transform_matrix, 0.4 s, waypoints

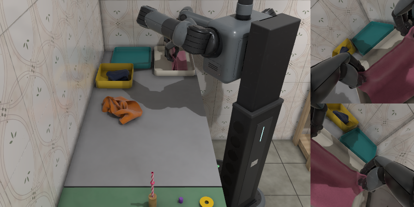R 680 -116 909, 2 -14 -99, 60 79 -10, 1, tips 17 40 122, 24 58 125, 6 57 125, -13 51 121. L 518 -4 909, -6 -8 -100, -61 -78 10, 1, tips 16 -40 123, 24 -57 125, 6 -57 125, -13 -49 121. Base. Camera -772 999 1734, 67 -46 -58, -56 -83 0
right matrix: -0.797 0.603 0.022 0.680 0.595 0.791 -0.140 -0.116 -0.102 -0.099 -0.990 0.909; gripper: 0.001; thumb: 0.017 0.040 0.122; index: 0.024 0.058 0.125; middle: 0.006 0.057 0.125; ring: -0.013 0.051 0.121
left matrix: 0.787 -0.614 -0.061 0.518 -0.617 -0.784 -0.076 -0.004 -0.001 0.097 -0.995 0.909; gripper: 0.001; thumb: 0.016 -0.040 0.123; index: 0.024 -0.057 0.125; middle: 0.006 -0.057 0.125; ring: -0.013 -0.049 0.121
base: 0.000 0.000 0.000

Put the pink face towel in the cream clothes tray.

right matrix: -0.799 0.601 -0.004 0.692 0.592 0.787 -0.175 -0.100 -0.102 -0.142 -0.985 0.887; gripper: 0.000; thumb: 0.020 0.065 0.111; index: 0.023 0.040 0.118; middle: 0.006 0.048 0.121
left matrix: 0.787 -0.611 -0.090 0.529 -0.617 -0.778 -0.115 0.011 0.001 0.146 -0.989 0.888; gripper: 0.000; thumb: 0.020 -0.067 0.110; index: 0.023 -0.039 0.117; middle: 0.006 -0.046 0.120; ring: -0.013 -0.050 0.121
base: 0.000 0.000 0.001
